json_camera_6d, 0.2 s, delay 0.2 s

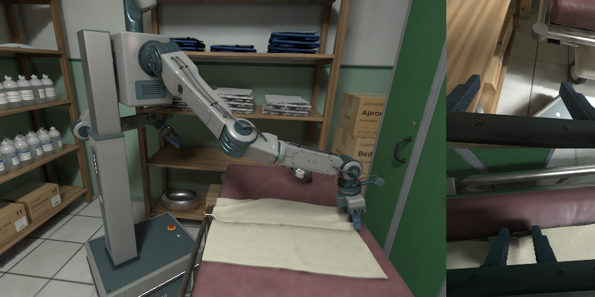R 450 252 824, 28 92 28, -12 32 -94, 31. L -263 -34 1449, 71 67 22, -1 33 -94, 110. Camera 1199, 2 -94 -33
{"right": {"position": [0.450, 0.252, 0.824], "rotation": [0.953, -0.225, -0.202, -0.124, 0.319, -0.940], "gripper": 0.031}, "left": {"position": [-0.263, -0.034, 1.449], "rotation": [0.703, -0.669, -0.243, -0.015, 0.328, -0.945], "gripper": 0.110}}

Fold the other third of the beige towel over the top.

{"right": {"position": [0.439, 0.233, 0.795], "rotation": [0.954, -0.223, -0.202, -0.124, 0.319, -0.940], "gripper": 0.034}, "left": {"position": [-0.262, -0.034, 1.450], "rotation": [0.702, -0.670, -0.243, -0.015, 0.327, -0.945], "gripper": 0.110}}
